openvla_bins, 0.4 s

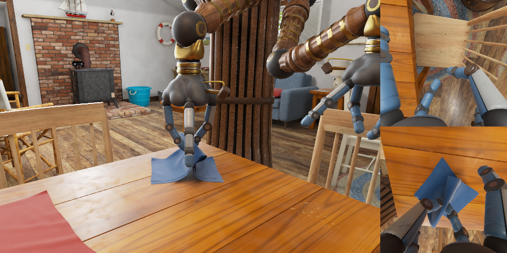R -2 46 699, 0 97 25, -100 0 0, 0, tips 0 -7 180, 115 0 177, 0 12 180, -116 0 177. L 427 7 650, 0 97 25, 2 -25 97, 30, tips 0 25 179, 146 0 157, 0 -25 179, -146 0 157. Camera 1051, 0 -97 -25

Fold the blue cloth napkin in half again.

127 126 127 128 128 128 0 128 128 128 128 128 128 128 128 128 128 128 128 128 128 128 128 128 128 40 128 128 128 128 128 128 128 128 128 128 128 128
